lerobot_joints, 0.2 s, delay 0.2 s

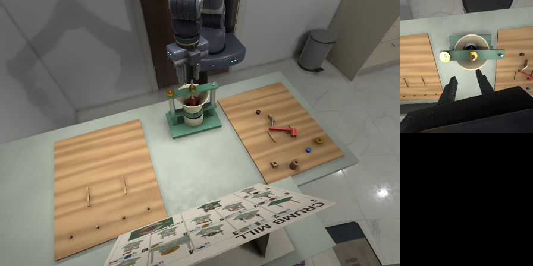R joints 32 37 51 0 90 137, 519 -286 1112, 2 -2 -100, -18 98 -2, 44. Torso joints 495. Base. Camera 1036 -458 1582, -53 22 -82, 37 93 0
{"j1.pos": 32.0, "j2.pos": 37.3, "j3.pos": 51.3, "j4.pos": -0.1, "j5.pos": 89.7, "j6.pos": 137.5, "grip.pos": 40, "t1.pos": 494.6, "forward.pos": 0.0, "left.pos": 0.0, "turn_left.pos": 0.0}

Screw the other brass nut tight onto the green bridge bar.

{"j1.pos": 27.8, "j2.pos": 36.6, "j3.pos": 51.5, "j4.pos": -0.2, "j5.pos": 89.4, "j6.pos": 125.4, "grip.pos": 44, "t1.pos": 494.6, "forward.pos": 0.1, "left.pos": 0.1, "turn_left.pos": 0.0}
